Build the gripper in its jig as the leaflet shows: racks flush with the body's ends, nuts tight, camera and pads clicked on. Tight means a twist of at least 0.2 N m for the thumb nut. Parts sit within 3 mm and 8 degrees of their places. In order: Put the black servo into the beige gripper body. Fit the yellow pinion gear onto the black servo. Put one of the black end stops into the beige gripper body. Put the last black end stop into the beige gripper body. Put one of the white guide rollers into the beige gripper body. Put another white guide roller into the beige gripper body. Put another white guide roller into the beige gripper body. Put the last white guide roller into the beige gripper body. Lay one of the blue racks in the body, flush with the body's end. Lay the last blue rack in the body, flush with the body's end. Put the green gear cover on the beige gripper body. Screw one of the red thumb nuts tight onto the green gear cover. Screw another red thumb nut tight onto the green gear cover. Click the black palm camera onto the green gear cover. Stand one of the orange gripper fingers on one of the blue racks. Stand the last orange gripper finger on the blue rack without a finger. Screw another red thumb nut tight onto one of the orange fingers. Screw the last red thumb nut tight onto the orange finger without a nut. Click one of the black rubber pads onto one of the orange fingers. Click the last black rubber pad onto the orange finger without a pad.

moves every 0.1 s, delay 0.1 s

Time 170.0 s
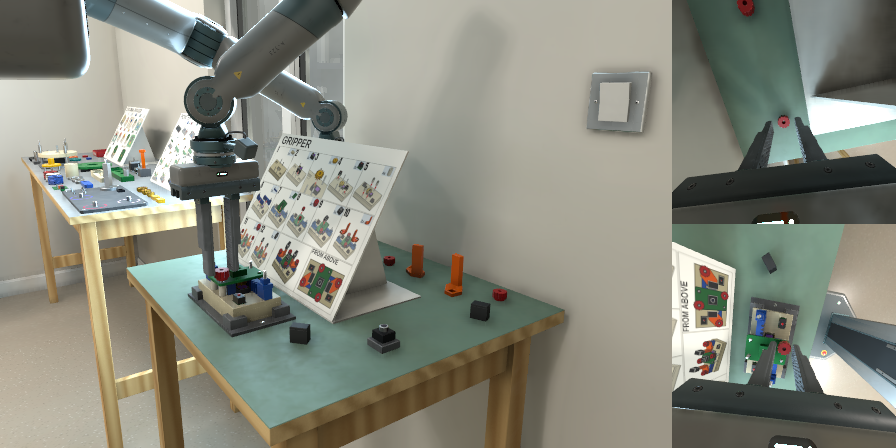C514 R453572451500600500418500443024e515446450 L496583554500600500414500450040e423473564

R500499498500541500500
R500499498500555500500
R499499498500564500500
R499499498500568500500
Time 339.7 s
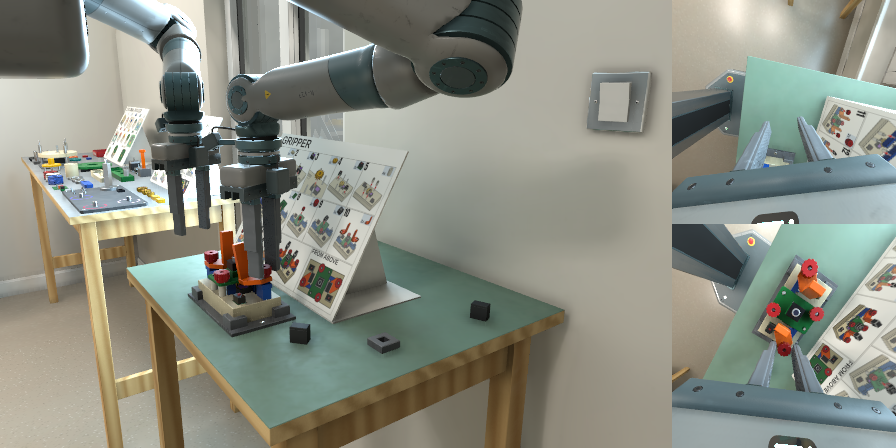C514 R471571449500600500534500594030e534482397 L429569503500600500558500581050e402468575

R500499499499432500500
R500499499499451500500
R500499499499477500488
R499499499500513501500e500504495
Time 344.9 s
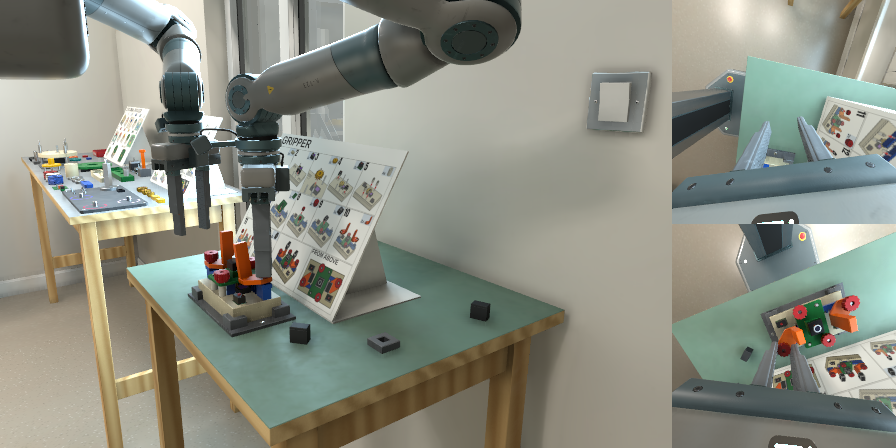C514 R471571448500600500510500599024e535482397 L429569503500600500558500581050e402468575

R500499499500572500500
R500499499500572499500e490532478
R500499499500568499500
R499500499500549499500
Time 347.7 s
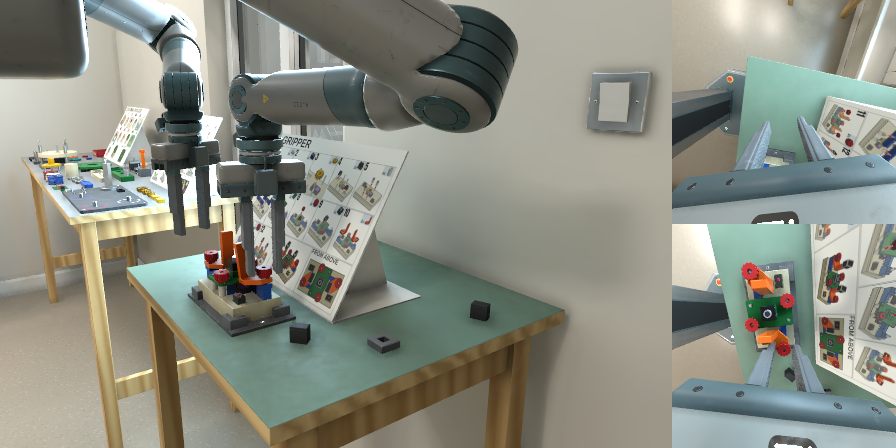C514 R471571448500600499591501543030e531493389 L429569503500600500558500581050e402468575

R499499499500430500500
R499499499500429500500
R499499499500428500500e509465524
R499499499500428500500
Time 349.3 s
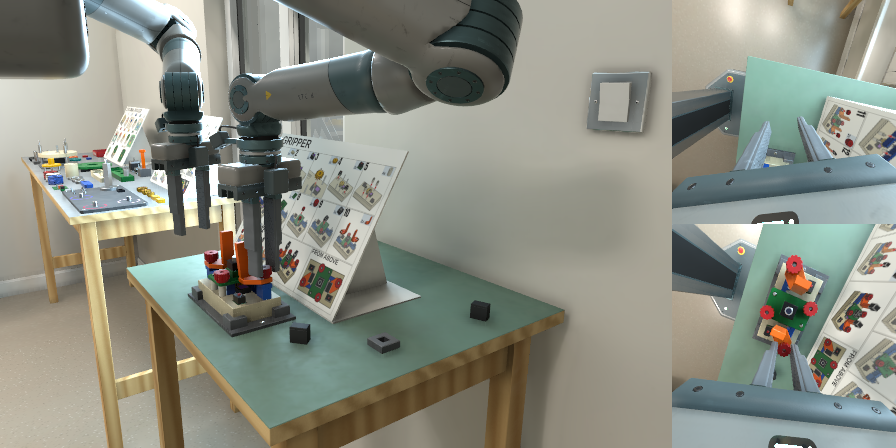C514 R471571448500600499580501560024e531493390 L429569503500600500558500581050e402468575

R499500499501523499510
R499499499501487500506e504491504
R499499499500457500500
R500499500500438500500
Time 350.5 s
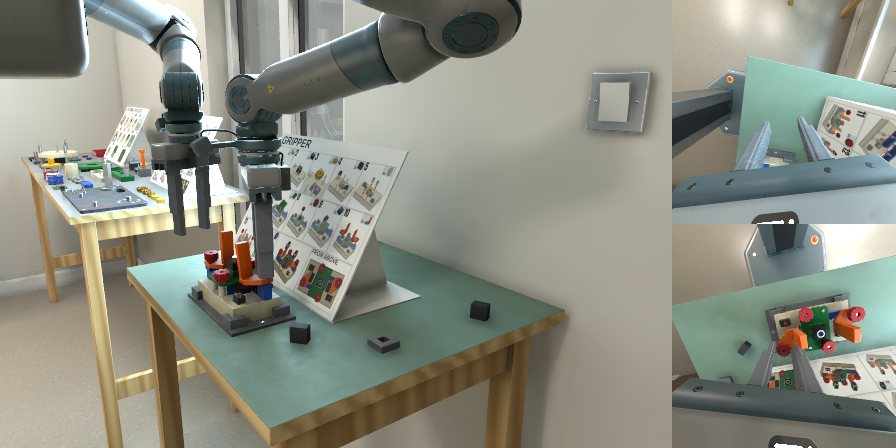C514 R471571448501600500466500594028e536474403 L429569503500600500558500581050e402468575

R499499499500542500500
R499500498500562500500e496529478
R500500498500570500500
R500500499500572500500
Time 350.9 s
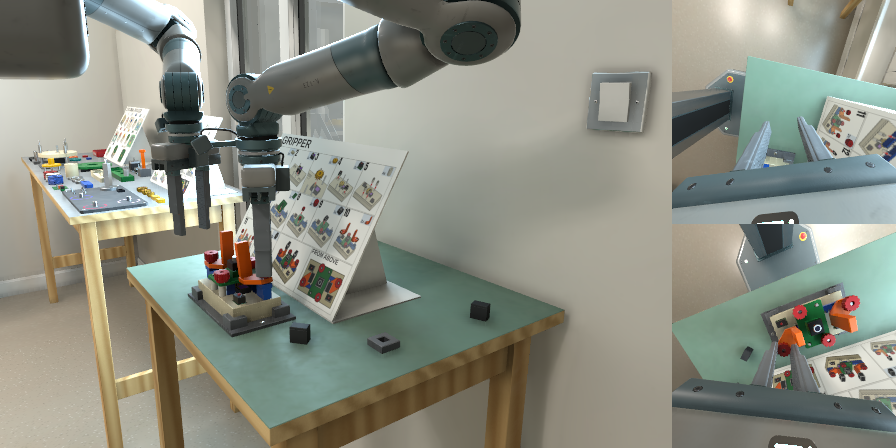C514 R471571448500600499510501599024e535482397 L429569503500600500558500581050e402468575

R500499499501572500500
R500499499501572499500e489532478
R499499499501568499500
R499500499500549499500
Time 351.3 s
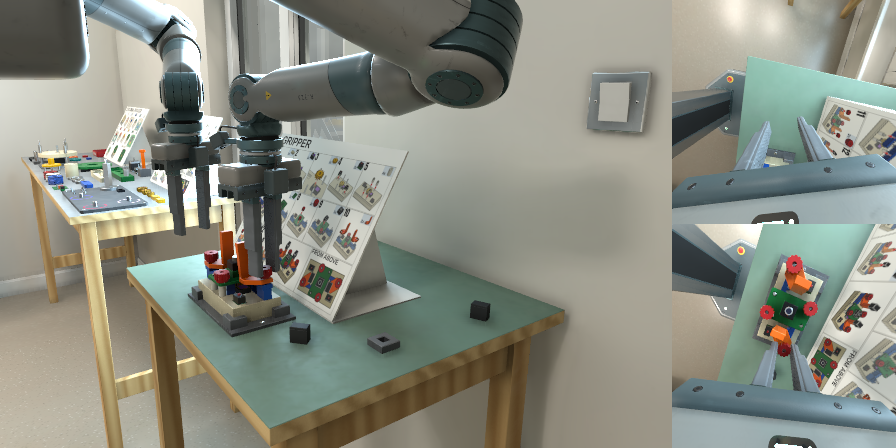C514 R471571448500600500580501560024e531493390 L429569503500600500558500581050e402468575

hold
hold
hold
hold
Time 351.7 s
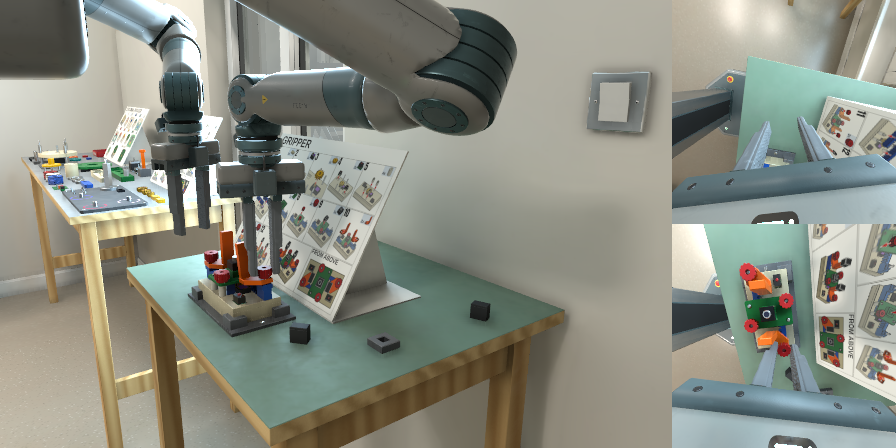C514 R471571448500600499595500531024e530496388 L429569503500600500558500581050e402468575

hold
R499499499500477500510
R499499499500454500506
R500499500500436500500e513468518
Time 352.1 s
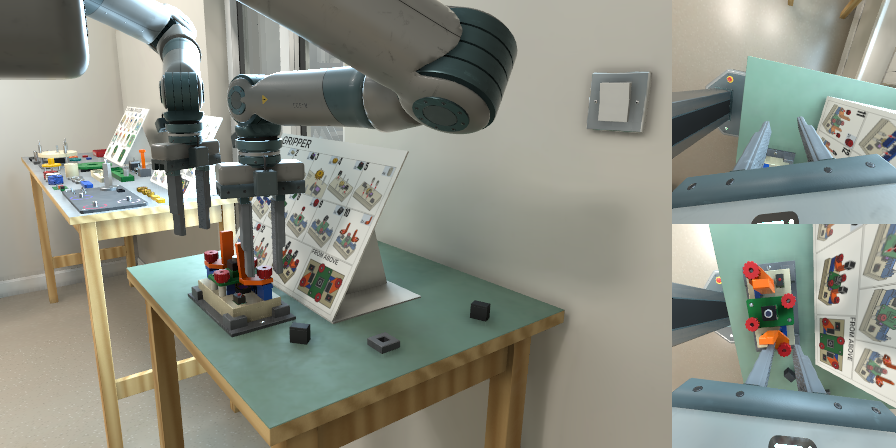C514 R471571448500600500587500550030e531494390 L429569503500600500558500581050e402468575

R500499499500430500500
R500499499500429500500
R499499499500429501500e509464523
R499499499499428501500
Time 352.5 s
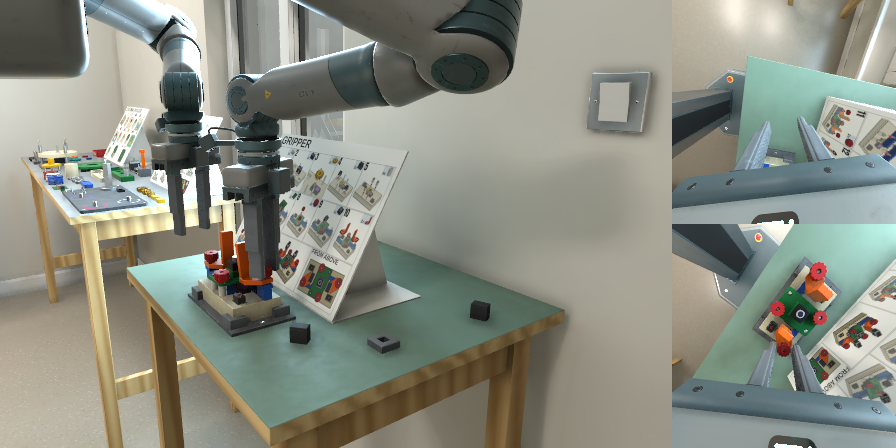C514 R471571448501600500524500597030e534483397 L429569503500600500558500581050e402468575

R500499499499432500500
R500499499500451500500
R500499499500477500488
R499499499500513500500e500504496
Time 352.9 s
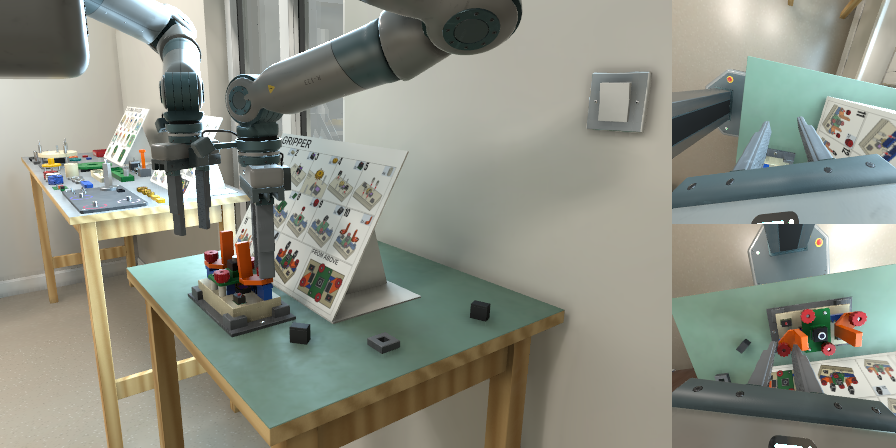C514 R471571449500600500464500593030e536474403 L429569503500600500558500581050e402468575

R499499498500543500500
R499499498500562500500
R500499499500570500500e494532475
R500500499500572500500
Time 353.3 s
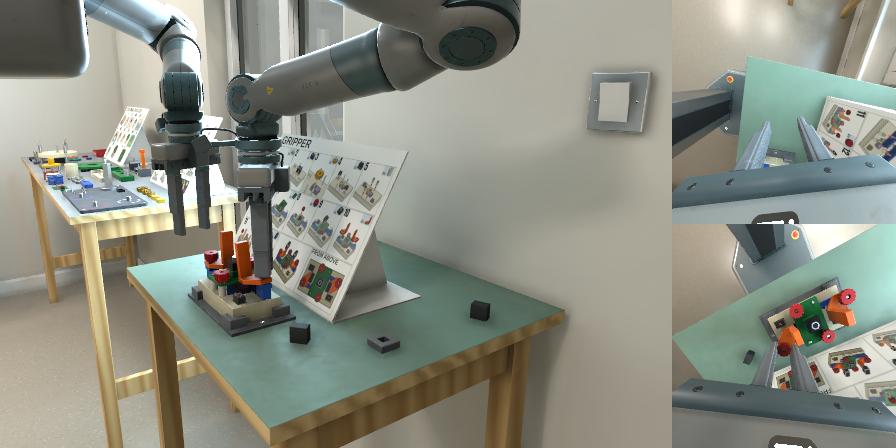C514 R471571448500600499520501598024e534482397 L429569503500600500558500581050e402468575

R500500499500572500500
R500500499501572499500
R500499499501568499500e489530480
R500499499500549499500
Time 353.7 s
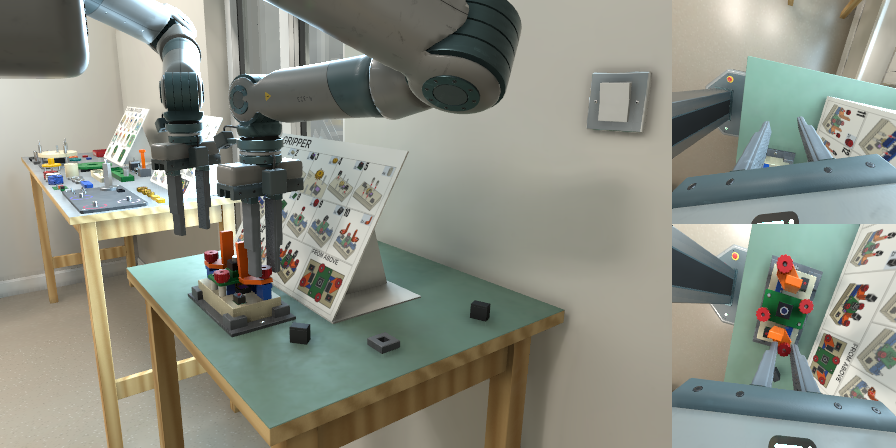C514 R471571448500600499586501552024e531493389 L429569503500600500558500581050e402468575

R499499499500523500510
R499499499500487500506
R499499499500457500500
R499499499500438500500e512470518
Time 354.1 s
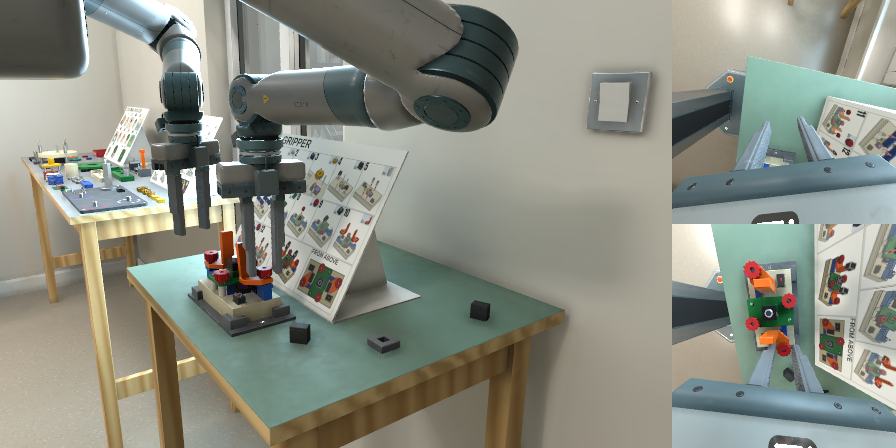C514 R471571448500600499587500550030e531493389 L429569503500600500558500581050e402468575

R499500499500430500500
R500499499500429500500
R499499499500428500500e510464523
R499499499500428500500
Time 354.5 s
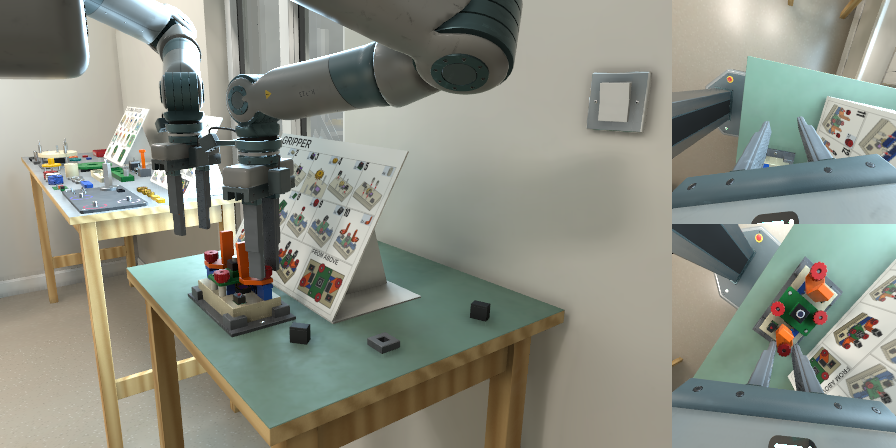C514 R471571448501600500524500597030e534483397 L429569503500600500558500581050e402468575

R499499499500432500500
R500499499500451500500
R500499499499477500488
R500499499499513501500e500503496
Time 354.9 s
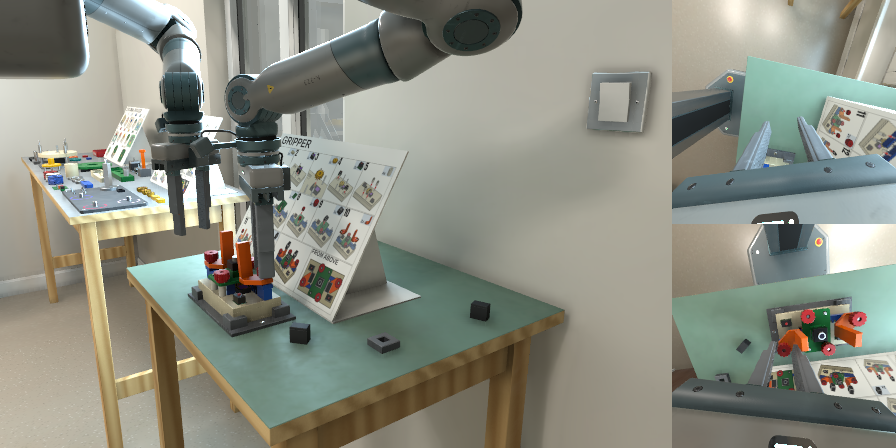C514 R471571448501600500464500593030e536474403 L429569503500600500558500581050e402468575

R499499499500543501500
R499500499500562500500
R499500499500570500500e493533476
R500500499500572499500
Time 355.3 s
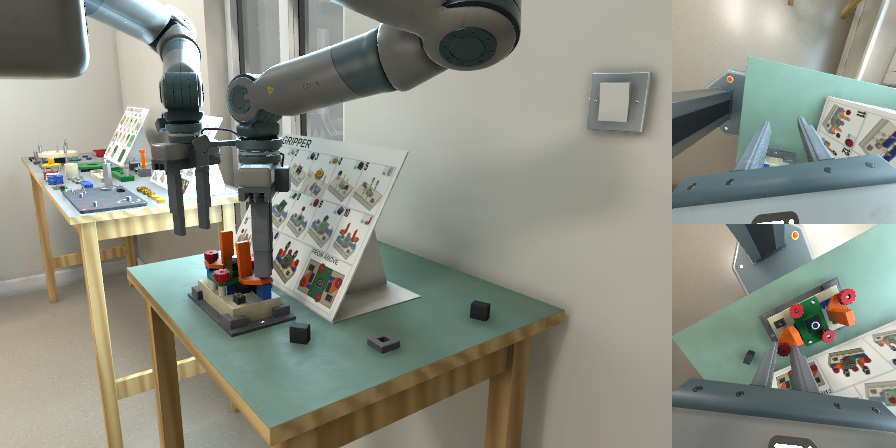C514 R471571448500600499520501598024e534482397 L429569503500600500558500581050e402468575

R500499499500572499500
R500500499501572499500e489533477
R500499499501568499500
R500500498501549499500
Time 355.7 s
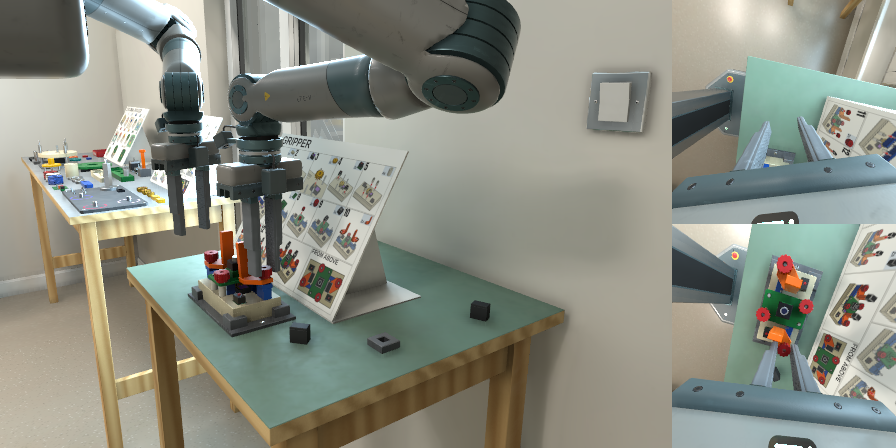C514 R471571449500600499586501552024e531493390 L429569503500600500558500581050e402468575

R500499498500523500510
R499499499500487500505
R499499500500457500500e509479513
R499500500500438500500
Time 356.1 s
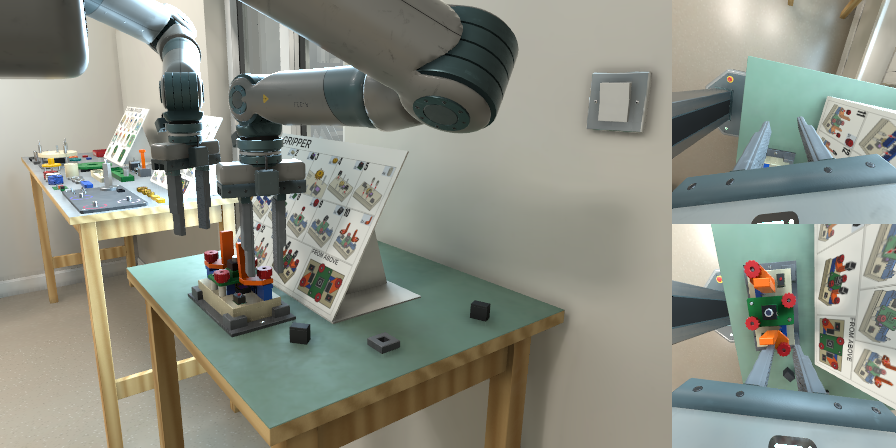C514 R471571448500600499587500550034e531494389 L429569503500600500558500581050e402468575

R499499500500430500500e513465522
R499499499500429500500
R499499499500429500500
R499499499500429500500e508464524
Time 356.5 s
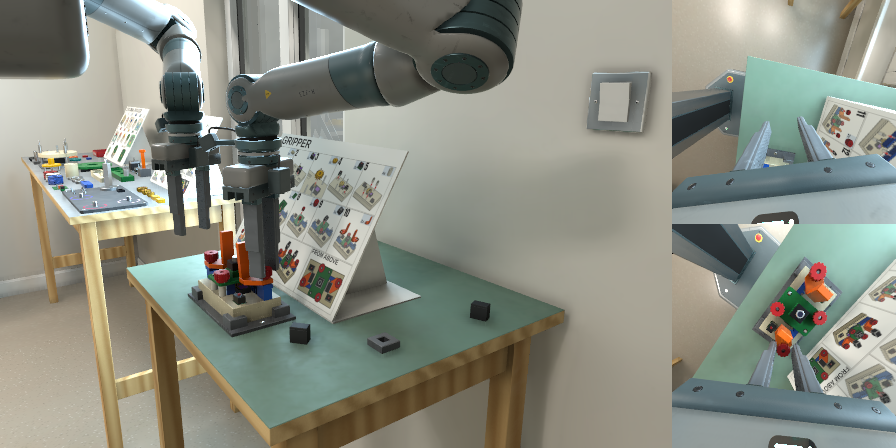C514 R471571449501600500524500597029e534483397 L429569503500600500558500581050e402468575

R500499499499432500500
R500499499499451500500
R500499499499477500489
R499499499500513501500
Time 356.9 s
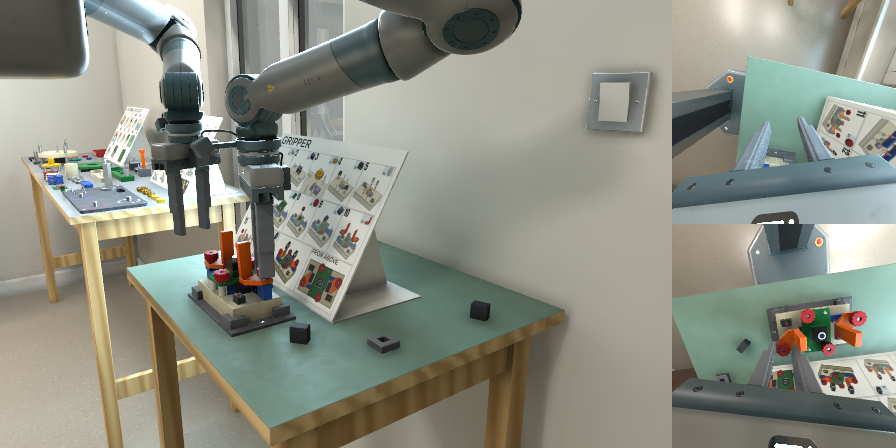C514 R471571449501600500464500593024e536474403 L429569503500600500558500581050e402468575

R499499498500543501500
R500500498500562500500e496529477
R500499498500569500500
R500499499500571499500
